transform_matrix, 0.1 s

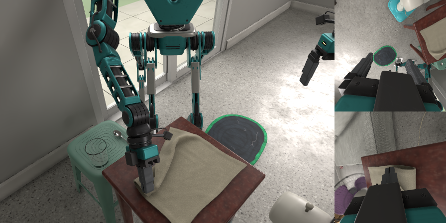R 673 -111 535, 60 12 -79, -59 -60 -54, 3. L 506 384 775, 0 0 -100, 0 -100 0, 94. Camera 1019 -74 1146, -73 4 -68, 5 100 0
right matrix: 0.535 -0.591 0.604 0.673 -0.794 -0.595 0.121 -0.111 0.288 -0.544 -0.788 0.535; gripper: 0.003
left matrix: 1.000 0.001 0.000 0.506 0.001 -1.000 0.000 0.384 0.000 0.000 -1.000 0.775; gripper: 0.094

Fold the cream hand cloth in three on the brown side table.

right matrix: 0.535 -0.591 0.603 0.673 -0.794 -0.595 0.121 -0.111 0.288 -0.544 -0.788 0.534; gripper: 0.000
